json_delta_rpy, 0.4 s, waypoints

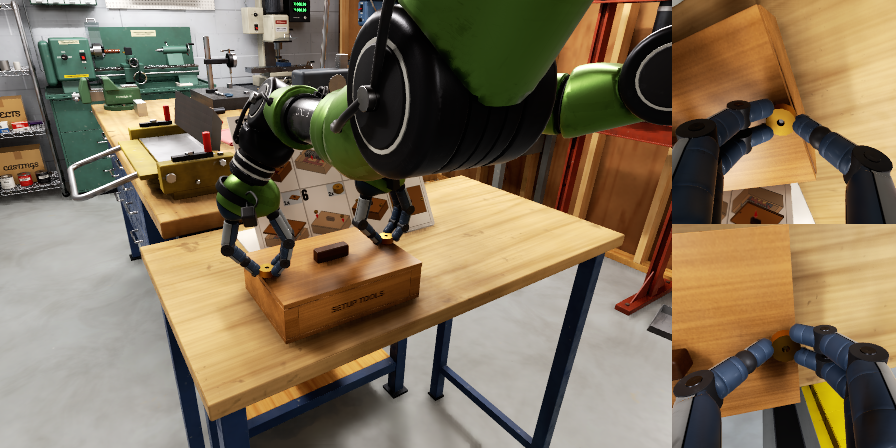R 572 -80 86, -2 -14 -99, -13 -98 14, 14, tips 0 -17 144, 12 13 145, -12 15 145. L 600 146 86, -8 -12 -99, 52 84 -14, 15, tips 0 16 144, 12 -17 146, -12 -16 145. Base. Camera 59 416 427, 73 -55 -41, -60 -80 0

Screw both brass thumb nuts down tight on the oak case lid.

{"right": {"position": {"x": 0.5, "y": -1.4, "z": 1.1}, "rotation": {"roll": 0.2, "pitch": -0.3, "yaw": -21.8}, "grip": 0.00, "thumb": {"thumb_x": 0.0, "thumb_y": 23.8, "thumb_z": -10.9}, "index": {"index_x": 0.0, "index_y": -15.5, "index_z": -6.3}, "middle": {"middle_x": 0.0, "middle_y": -17.8, "middle_z": -7.1}}, "left": {"position": {"x": -2.9, "y": -1.5, "z": 0.0}, "rotation": {"roll": 0.0, "pitch": 0.1, "yaw": -21.7}, "grip": 0.00, "thumb": {"thumb_x": 0.0, "thumb_y": -22.8, "thumb_z": -10.8}, "index": {"index_x": 0.0, "index_y": 21.7, "index_z": -9.0}, "middle": {"middle_x": 0.0, "middle_y": 17.6, "middle_z": -7.0}}, "base": {"forward": 0.6, "left": 0.0, "turn_left": 0.0}}
